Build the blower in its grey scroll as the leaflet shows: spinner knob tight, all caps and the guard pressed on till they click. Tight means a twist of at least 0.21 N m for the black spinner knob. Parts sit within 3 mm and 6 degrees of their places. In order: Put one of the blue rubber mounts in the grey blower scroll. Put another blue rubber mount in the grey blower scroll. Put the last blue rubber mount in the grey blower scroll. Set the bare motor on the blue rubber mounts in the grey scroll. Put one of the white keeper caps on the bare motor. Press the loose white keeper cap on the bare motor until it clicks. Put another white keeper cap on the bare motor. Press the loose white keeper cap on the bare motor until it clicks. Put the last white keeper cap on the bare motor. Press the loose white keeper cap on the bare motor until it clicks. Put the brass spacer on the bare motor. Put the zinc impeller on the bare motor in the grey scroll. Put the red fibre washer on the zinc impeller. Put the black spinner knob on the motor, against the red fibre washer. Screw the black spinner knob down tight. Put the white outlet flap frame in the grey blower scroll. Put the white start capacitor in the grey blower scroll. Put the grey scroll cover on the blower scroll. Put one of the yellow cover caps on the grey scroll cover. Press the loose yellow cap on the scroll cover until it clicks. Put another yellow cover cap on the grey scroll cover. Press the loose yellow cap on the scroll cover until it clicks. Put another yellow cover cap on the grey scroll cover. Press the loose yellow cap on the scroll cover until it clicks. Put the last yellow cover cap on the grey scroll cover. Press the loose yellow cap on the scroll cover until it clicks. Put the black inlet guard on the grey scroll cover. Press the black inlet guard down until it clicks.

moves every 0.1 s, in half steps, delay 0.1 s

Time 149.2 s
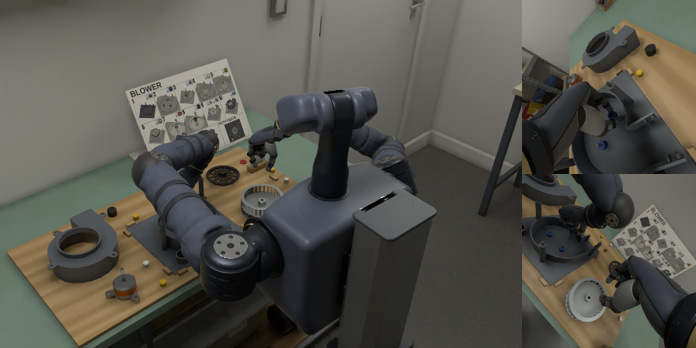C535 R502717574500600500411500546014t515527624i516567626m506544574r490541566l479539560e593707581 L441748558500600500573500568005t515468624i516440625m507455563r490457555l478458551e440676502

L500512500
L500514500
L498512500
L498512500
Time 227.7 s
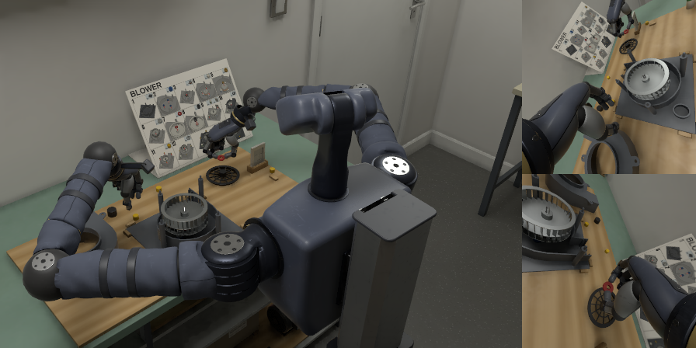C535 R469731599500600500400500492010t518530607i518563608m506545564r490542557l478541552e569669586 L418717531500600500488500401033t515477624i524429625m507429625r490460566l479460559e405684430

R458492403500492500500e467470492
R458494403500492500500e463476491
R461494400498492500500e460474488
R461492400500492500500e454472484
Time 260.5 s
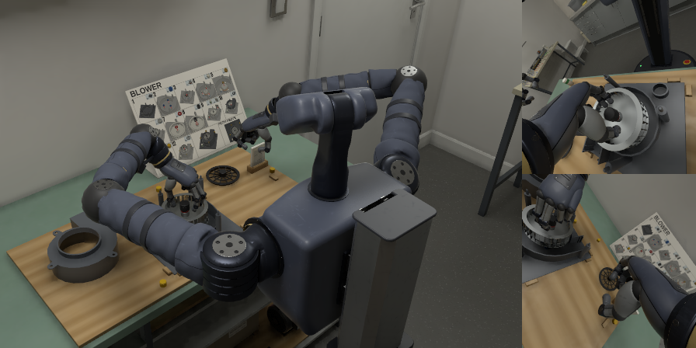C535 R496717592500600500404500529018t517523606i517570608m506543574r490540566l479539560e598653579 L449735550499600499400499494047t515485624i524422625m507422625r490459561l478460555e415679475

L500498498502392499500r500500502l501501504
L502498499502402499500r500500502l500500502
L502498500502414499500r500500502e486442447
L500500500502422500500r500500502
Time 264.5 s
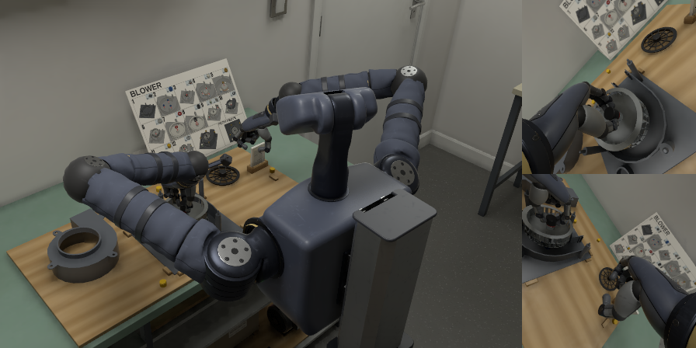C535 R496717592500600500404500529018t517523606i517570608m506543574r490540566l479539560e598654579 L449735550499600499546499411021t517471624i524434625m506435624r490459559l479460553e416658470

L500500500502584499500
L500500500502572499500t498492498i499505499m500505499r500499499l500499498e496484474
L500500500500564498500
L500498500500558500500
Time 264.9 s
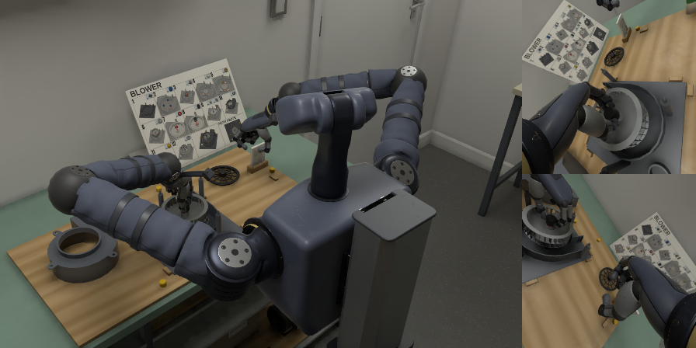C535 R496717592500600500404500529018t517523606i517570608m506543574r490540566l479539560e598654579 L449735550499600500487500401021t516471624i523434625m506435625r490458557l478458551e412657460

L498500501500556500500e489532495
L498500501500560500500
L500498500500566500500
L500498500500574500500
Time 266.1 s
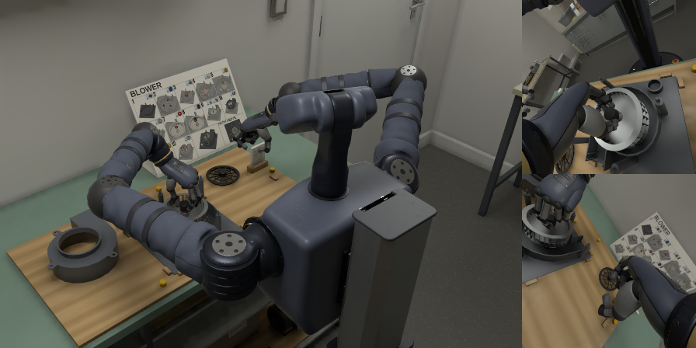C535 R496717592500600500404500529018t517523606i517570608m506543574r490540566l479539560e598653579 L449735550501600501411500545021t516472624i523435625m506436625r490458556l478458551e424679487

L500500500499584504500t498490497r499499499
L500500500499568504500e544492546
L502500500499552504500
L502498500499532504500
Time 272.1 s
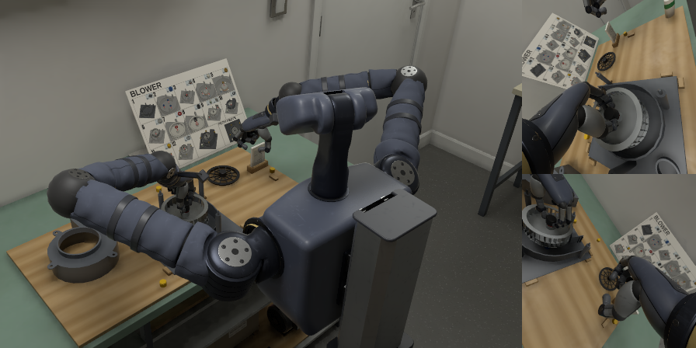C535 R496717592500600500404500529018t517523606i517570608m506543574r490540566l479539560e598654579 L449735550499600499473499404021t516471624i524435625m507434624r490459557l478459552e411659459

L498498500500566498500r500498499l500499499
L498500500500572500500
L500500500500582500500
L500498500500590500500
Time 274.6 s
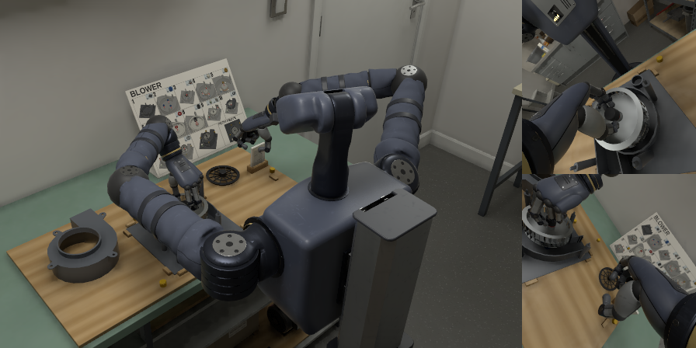C535 R496717592500600500404500529018t517523606i517570608m506543574r490540566l479539560e598653579 L449735550499600500421499562031t515477624i524431625m507430625r490457556l478458551e428679492

L500500500500408498500r500501504l501501503
L500498500502398499500r500503504l501501506e442490411
L500498498502394499500r500502503
L500498498502394499500r500501503l500501504
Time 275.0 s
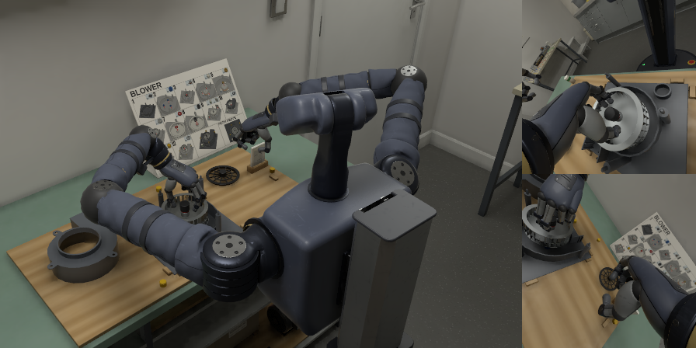C535 R496717592500600500404500529018t517523606i517570608m506543574r490540566l479539560e598653579 L449735550499600500400499499047t515484624i524422625m507422625r490459561l479460555e416679477

L500500498502400499500r500500502e469464424
L500498500502406500500r500500502e483438442
L500498500502418500500r500500502
L502500500502432499500r500499501e506432483
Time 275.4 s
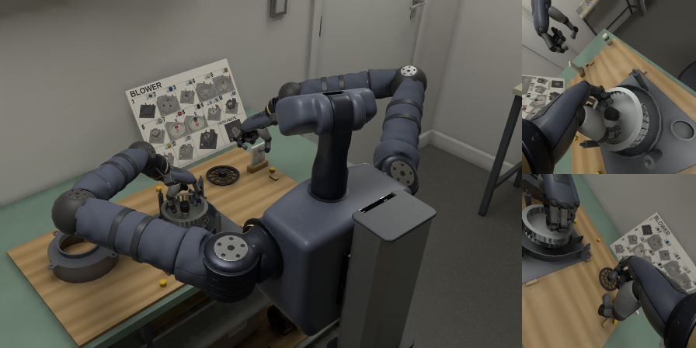C535 R496717592500600500404500529018t517523606i517570608m506543574r490540566l479539560e597653579 L449735550499600500433499426047t515485624i524422625m507422625r491461565l478461559e409668460

L502500500500438498500r500499501
L500498498500442500500
L500500498500446500500e518452509
L500500498500448500500e503494503
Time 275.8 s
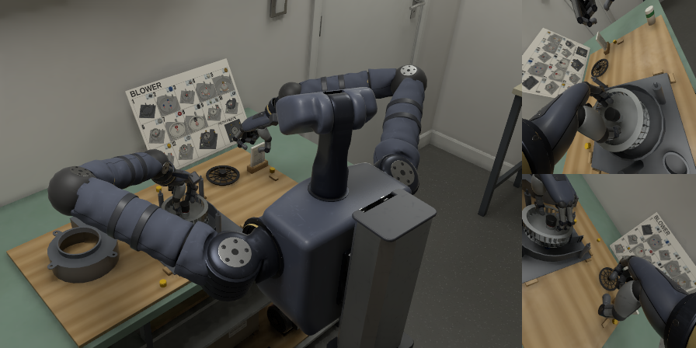C535 R496717592500600500404500529018t517523606i517570608m506543574r490540566l479539560e597653579 L449735550499600500468500405047t515485624i524422625m507422625r491460566l478461559e412655460

L500502498500440500500e489532501
L498500500500424500500e489550512
L498498501500412500500
L501498502502402500500
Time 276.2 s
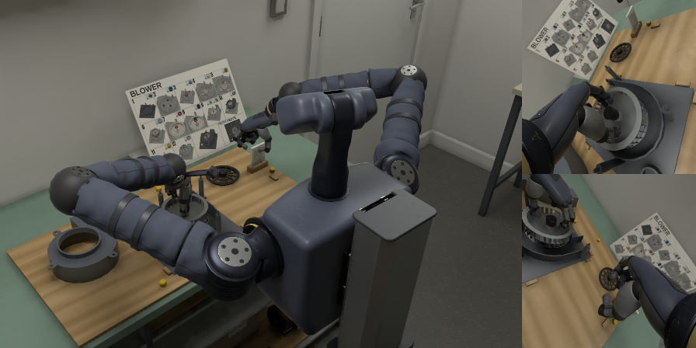C535 R496717592500600500404500529018t517523606i517570608m506543574r490540566l479539560e597653579 L449735550500600499514499401047t515485624i524422625m507422625r491460566l478461559e412660461

L503498503502396500500
L501500502500396500500e547496586
L500502500498398501500
L498500500498410501500e550498572
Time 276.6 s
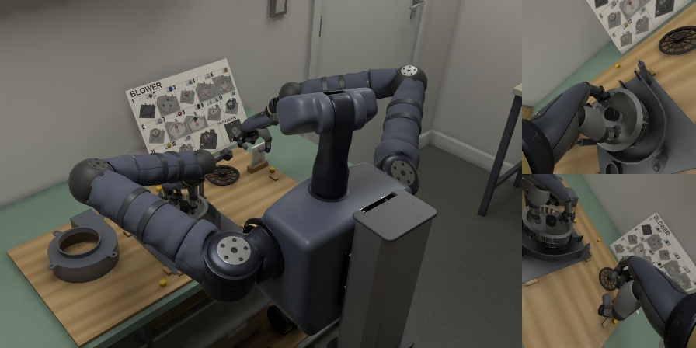C535 R496717592500600500404500530018t517523606i517570608m506543574r490540566l479539560e597653579 L449735550501600501577500437047t515485624i524422625m507422625r491460566l478461559e418661475

L500500498498424500500e544496556
L500500498498440500500
L500502498498456501500
L500502500500476502500
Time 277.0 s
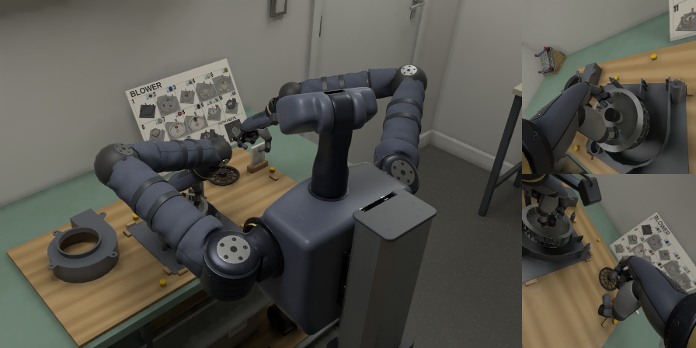C535 R496717592500600500404500529018t517523606i517570608m506543574r490540566l479539560e597653579 L449735550500600500600500494047t515485624i524422625m507422625r491460566l478461559e428662489

L500500500500492500500
hold
hold
L502500500500504500500t500495500i500505500m499505500
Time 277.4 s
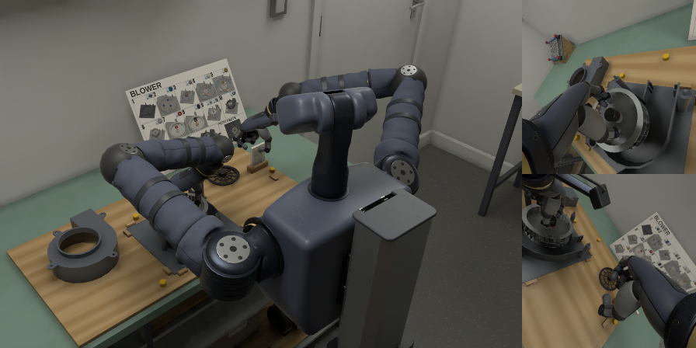C535 R496717592500600500404500529018t517523606i517570608m506543574r490540566l479539560e597653579 L449735550500600500600500501047t515485624i524422625m507422625r491460566l478461559e428662489

L501500502500506500500t500488500i500512500m499512500
L500498500500510500500t500488500m500512500
L500498500500512500500t500490500i500510500m500507500
L500500498500520500500t500497500i499501500
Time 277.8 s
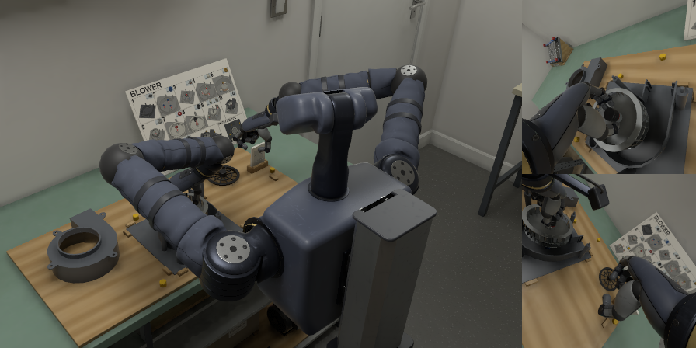C535 R496717592500600500404500529018t517523606i517570608m506543574r490540566l479539560e597653579 L449735550500600500600500496028t515475624i524432625m506432625r491460566l478461559e428662489

L499500498500528500500t500494498i499502499m500502499r500500498l501499498
L498500500500542500500t501491497i499503499m500504498r500500497e482486473
L498500500500556500500l501499497
L499498498500572500500t500490498i500505499m500504499r500500497
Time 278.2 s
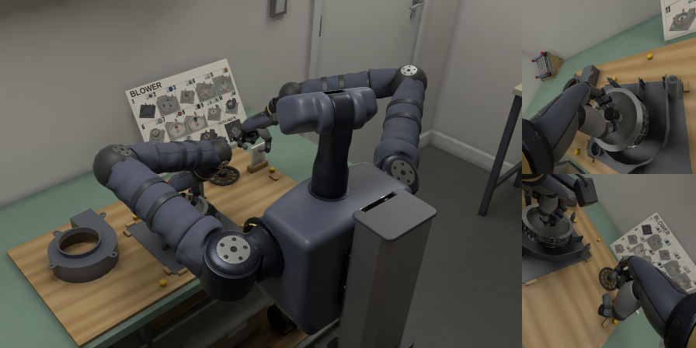C535 R496717592500600500404500529018t517523606i517570608m506543574r490540566l479539560e597653579 L449735550500600500597500475022t516472624i523435625m506435625r491460564l479460558e425660485

L498498500500584500500t499491498r500500497l500500498e460492436
L498500500500592500500t498491498m500504499l500500498
L500500500500596500500r499500497l500500498
L500500500500596498500l500500498e465506427
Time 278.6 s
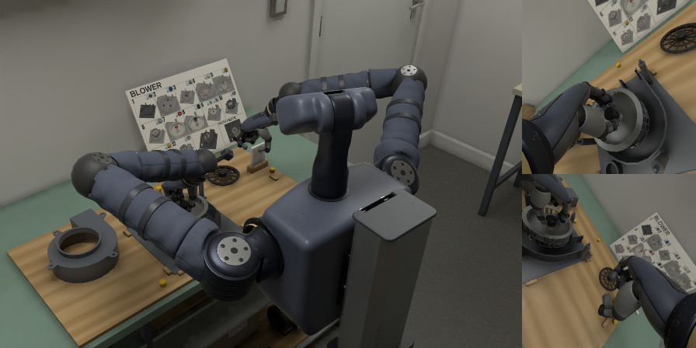C535 R496717592500600500404500529018t517523606i517570608m506543574r490540566l479539560e598653579 L449735550499600499566500425021t517472624i524436625m506436625r491460561l479460555e417659472

L500500498500594498500m500504499r500499497l500499498
L499500498500584500500e486496457
L498500500500572500500r500499498l500499498
L500500500500564498500
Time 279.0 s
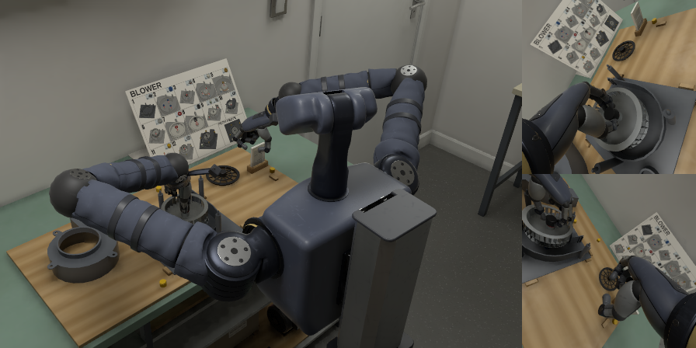C535 R496717592500600500404500529018t517523606i517570608m506543574r490540566l479539560e597653579 L449735550499600499504499400021t516471624i524435625m506435625r490459558l479459553e411660460

L500498500502562499500
L498500500500564498500t499495499i499503500m500503499r500499499e485560494
L498500500500568500500
L498500500500574500500r500498499
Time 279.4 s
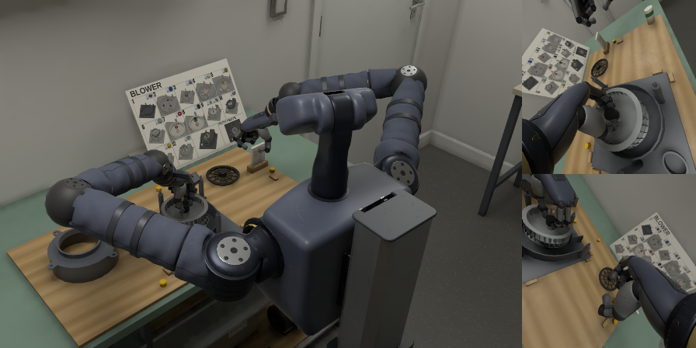C535 R496717592500600500404500529018t517523606i517570608m506543574r490540566l479539560e598653579 L449735550500600500452499412021t515471624i524435625m506435625r490459556l478459551e409669458

L500502500500584500500t499494499i500504499m500504499
L500500500500592500500t499493498i500505498m500505498
L500500500500598500500t499492498e526534568
L500500500500598500500
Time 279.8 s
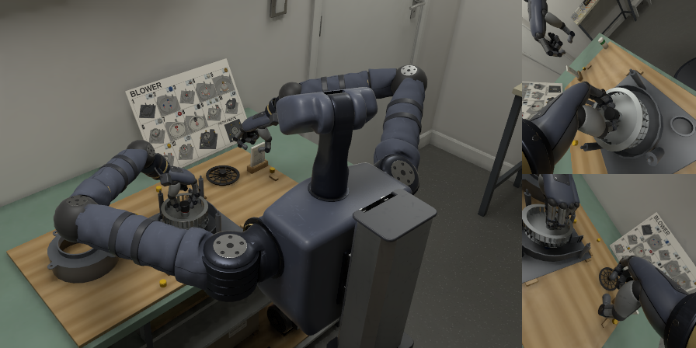C535 R496717592500600500404500529018t517523606i517570608m506543574r490540566l479539560e598653579 L449735550499600500413499450021t515471624i524435625m506435625r490457556l478459551e410679464

L500500500500598500500t499495499i499502500m500504499e545506585
L500500500500598502500t499494499i499503500
L500500500500598502500t500493498i499504499e558492582
L500500500500596502500t500491498m500505498
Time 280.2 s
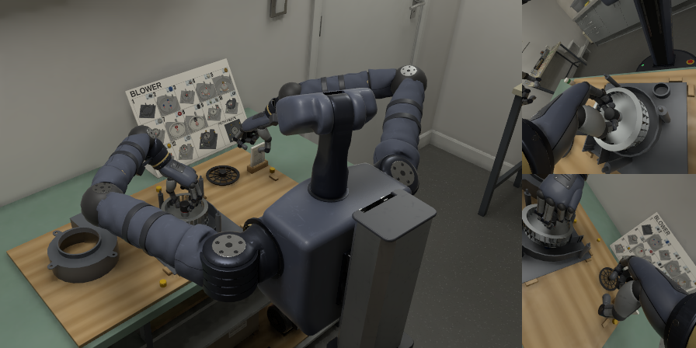C535 R496717592500600500404500529018t517523606i517570608m506543574r490540566l479539560e597653579 L449735550500600501402500521021t515472624i524435625m506435625r490457556l478459551e419681482

L500500500500586502500e555490559
L500500498499574504500t500489497i499505499m500506498
L500500498499558504500t499489497
L500500500500540502500
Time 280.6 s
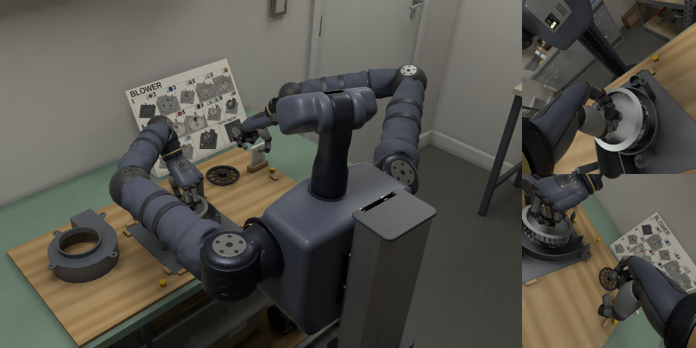C535 R496717592500600500404500529018t517523606i517570608m506543574r490540566l479539560e597653579 L449735550501600501434500575021t515472624i524436625m506436625r490457556l478459551e430680495

L500500500500520502500
hold
hold
L500500498501498502500t499493498i500503499m500503499
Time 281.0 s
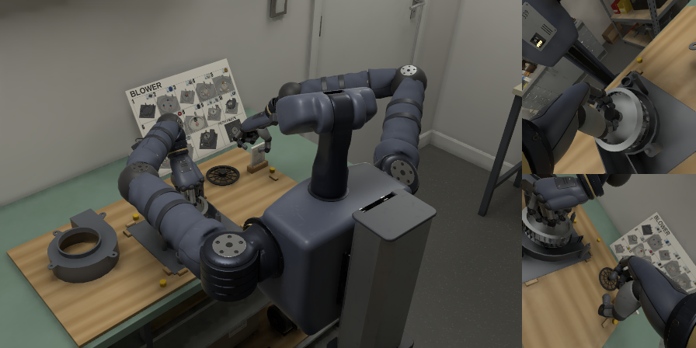C535 R496717592500600500404500529018t517523606i517570608m506543574r490540566l479539560e597653579 L449735550501600500449500586020t515472624i524436625m506436625r490457556l478459551e434680497

L500500498501494502500t500498500i500501500m500501500
L500500500500484500500t500501500i500499500m500499500
L498500500500474500500t500502500i500497500m500497500e490498491
L498500500500458500500t500503500i500496500m500496500
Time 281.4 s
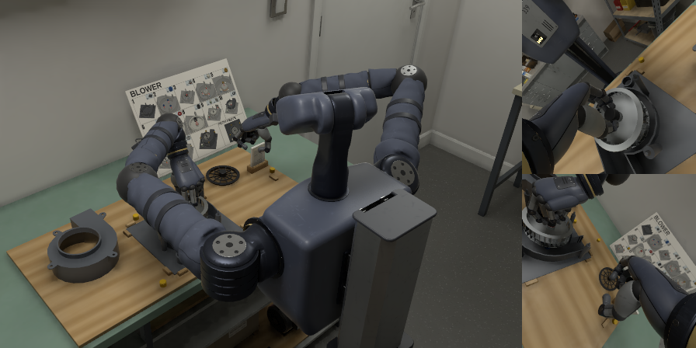C535 R496717592500600500404500529018t517523606i517570608m506543574r490540566l479539560e597653579 L449735550500600500444500583023t515473625i524436625m506436625r490457556l478459551e433680497

L498500500500444500500t500505500i500494500m500494500r500500501l500500501
L500500498500430500500t500510500i500488500m500488500r500502504e455504456
L500500498500418500500m500490500r500501503l501502505
L498500500502406500500r500502506l500501503e440498425
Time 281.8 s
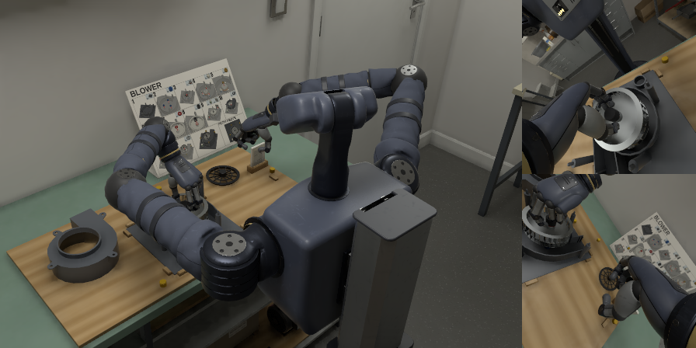C535 R496717592500600500404500529018t517523606i517570608m506543574r490540566l479539560e597653579 L449735550499600500416499555035t515479624i524428625m506428625r490458557l478459552e426680490

L498500500502396499500l501503504
L500498500502392499500r500500504l501502503e446486404
L500498498502392499500r499500503l501501503
L500498498502398499500e467464419
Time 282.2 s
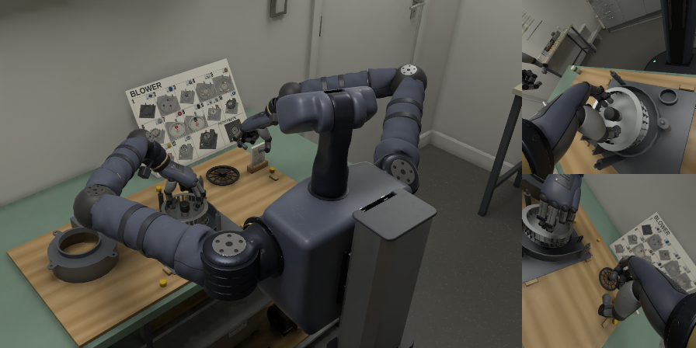C535 R496717592500600500404500529018t517523606i517570608m506543574r490540566l479539560e597653579 L449736550499600500404499473048t515485624i524422625m506422625r490459563l479462557e412678468

L502498500502406499500r500500502e482446442
L502498500502416499500l500499501
L500498500502430499500r500500501e503432478
L500500500500438500500
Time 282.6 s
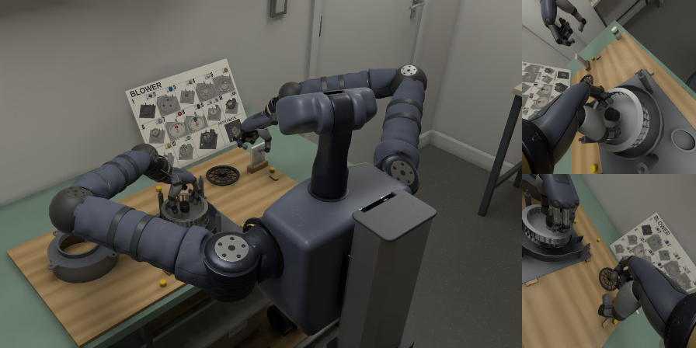C535 R496717592500600500404500530018t517523606i517570608m506543574r490540566l479539560e597653579 L449735550500600500442500419048t515485624i524422625m506422625r490459566l479461559e410665459

L500498500500442500500
L502500499500444500500e517452506
L500500498500444500500e505488503
L500502500500440500500e493526504
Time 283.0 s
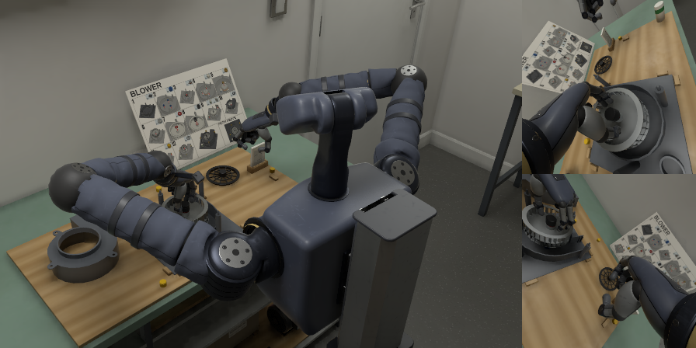C535 R496717592500600500404500529018t517523606i517570608m506543574r490540566l479539560e597653579 L449735550500600500476500403048t515485624i524422625m506422625r490459566l479461559e413655460

L498500500500426500500e492542515
L498500501500412500500
L500498502502402500500
L501498502500394500500e536496577
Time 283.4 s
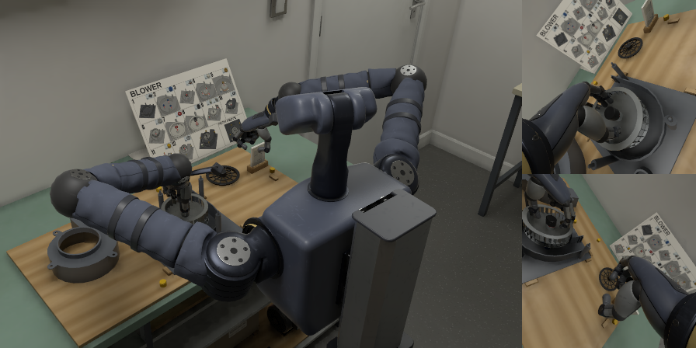C535 R495717592500600500404500529018t517523606i517570608m506543574r490540566l479539560e597653579 L449736550500600499529499404048t515485624i524422625m506422625r490459566l479461559e412661463

L502500500500392500500
L500500500500396502500e551500585
L500500498498406501500
L500500498498418501500
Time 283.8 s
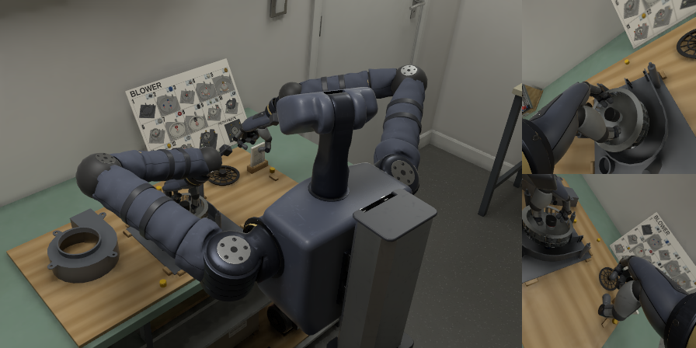C535 R496717592500600500404500529018t517523606i517570608m506543574r490540566l479539560e597653579 L449735550500600501588500452048t515485624i524422625m506422625r490459566l479461559e420661479

L502502499498434500500
L502500500498450500500e525508531
L500500498498472500500
hold
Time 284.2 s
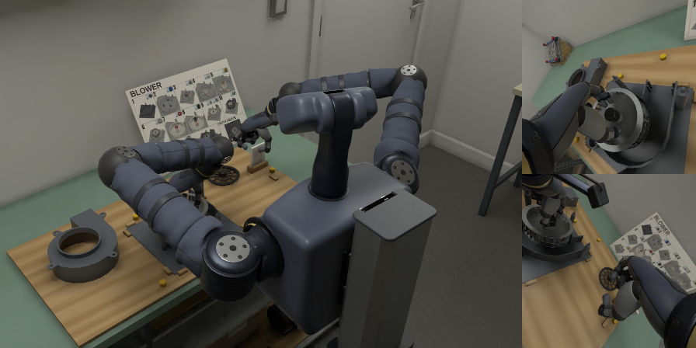C535 R496717592500600500404500529018t517523606i517570608m506543574r490540566l479539560e597653579 L449735550500600500600500504048t515485624i524422625m506422625r490460566l479461559e428664490

hold
L500500500
Lt500496500i500503500m500503500
L500500500500502500500t500488500i500512500m500512500
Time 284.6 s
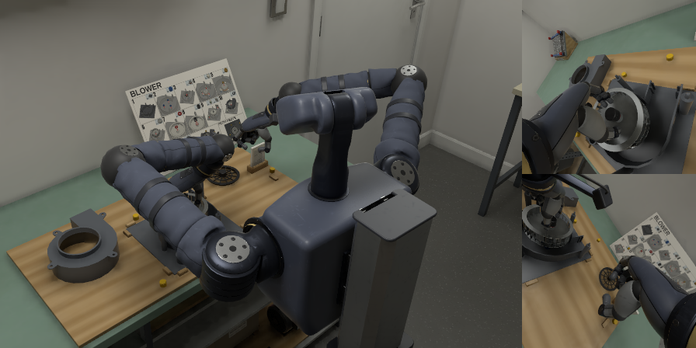C535 R496717592500600500404500529018t517523606i517570608m506543574r490540566l479539560e597653579 L449735550500600500600500505048t515485624i524422625m506422625r490460566l479461559e428664490

L500500500500506500500t500488500m500512500
L500500500500508500500t500489500i500511500m500511500
L500500500500512500500t500497499i500502499m500502499
L500500500500518500500t501494498i499502499m500502499r500500498l500500498
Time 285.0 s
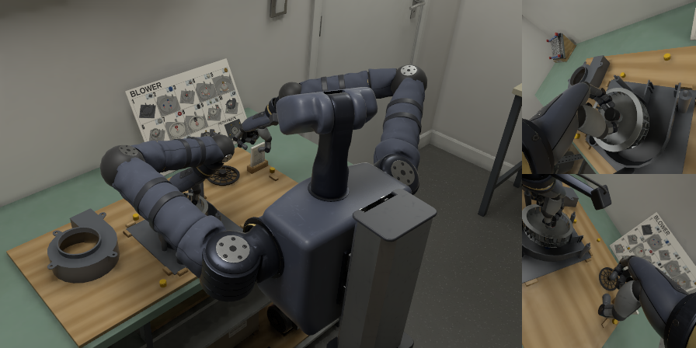C535 R496717592500600500404500529018t517523606i517570608m506543574r490540566l479539560e597653579 L449735550500600500600500501023t515473625i524434625m506435625r490460566l479461559e428664489

L500500500500526500500t501490497i499503499m500503498r500500497
L498500500500540500500t500491498l501500497
L499498498500552500500t500491498i500504499m500504499r500500497e476484465
L498498500500566500500i500504499m500504499r500500497l501499498
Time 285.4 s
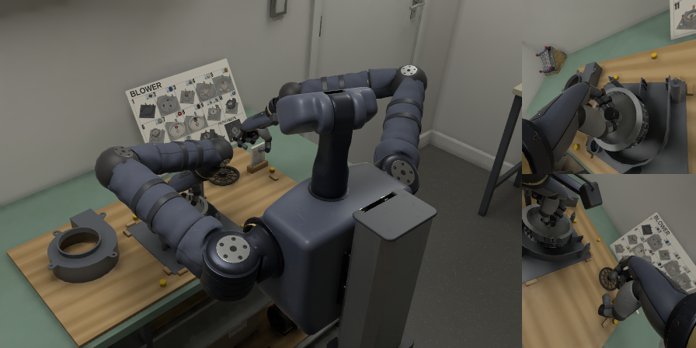C535 R496717592500600500404500529018t517523606i517570608m506543574r490540566l479539560e597653579 L449736550500600500598500481022t516471624i523435625m506435624r490460563l479461557e425663486

L500498500500580500500i499505499l500500498
L500498500502588500500t499491498m500504499r500500497l500500498e458494430
L498498500502592499500t499490498l500500498
L500498500500594500500r500499497l500499498e461504424
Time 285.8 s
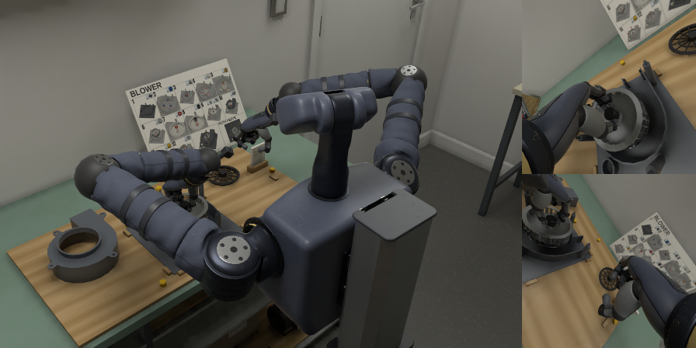C535 R496717592500600500404500529018t517523606i517570608m506543574r490540566l479539560e597653579 L449735550499600500566500425021t516472624i523435625m506435625r490460560l479460554e415661470

L500500500500594500500
L500500500500588498500e480498448
L500500498500578498500i500505499r500499498l500499498e494482468
L500500500500570500500
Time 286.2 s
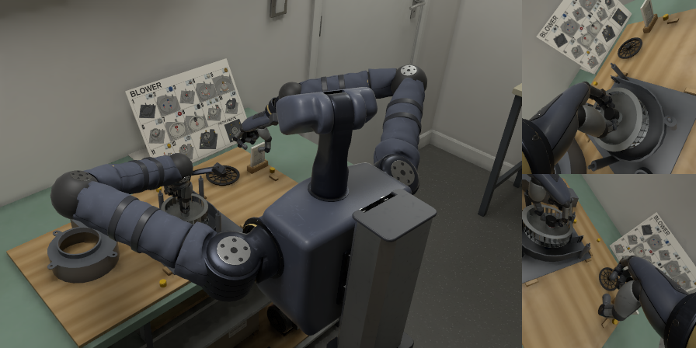C535 R496717592500600500404500529018t517523606i517570608m506543574r490540566l479539560e597653579 L449735550499600500513500401021t516471624i523435625m506435625r490459558l478459553e411661461

L500500500500564498500
L500500500500558498500m500505498r500499499e488538491
L502500500500548500500
L502500500500536500500
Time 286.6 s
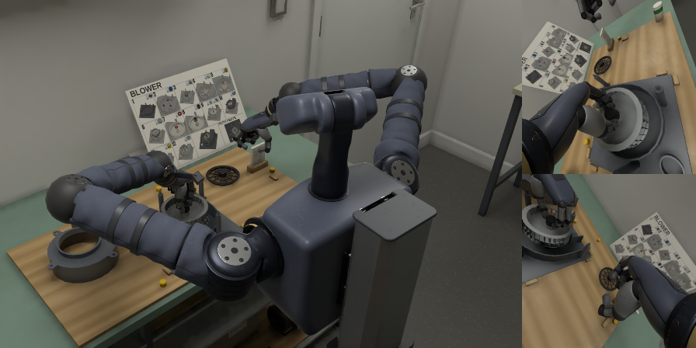C535 R496717592500600500404500529018t517523606i517570608m506543574r490540566l479539560e597653579 L449735550499600500465500406021t516471624i524435625m506435625r490458556l478459551e410663458

hold
L502500500500506500500t497491497m500504499
hold
hold
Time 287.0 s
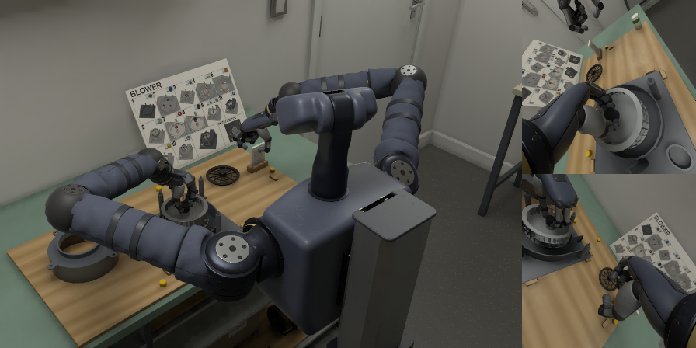C535 R496717592500600500404500529018t517523606i517570608m506543574r490540566l479539560e597653579 L449735550500600500450500413021t517472624i524435625m506436625r490457556l478459551e409667458

L500500500500502500500t497484495i499507498m500506498r499500501l500500501
L500500500500506500500t498474491i498512496m500511496
L500500500500508500500t499471489i498514495m499513495
L500500500500510500500t499471489i498515495r500499499
